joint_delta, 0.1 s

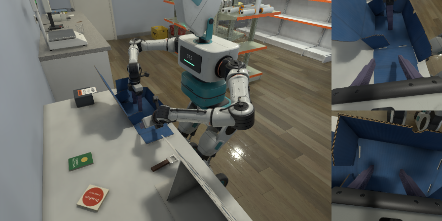R joints 84 45 -94 113 -97 84 -111, 410 -173 795, 1 0 -100, 1 100 0, 85. L joints 83 55 -98 105 120 -47 125, 442 82 840, 0 -71 -70, -100 -3 2, 76. Torso joints 285. Base. Camera 748 871 1522, -38 -72 -58, -88 47 -1

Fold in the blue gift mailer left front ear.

R490499491496490491495501 L513544481567460514530500 T501
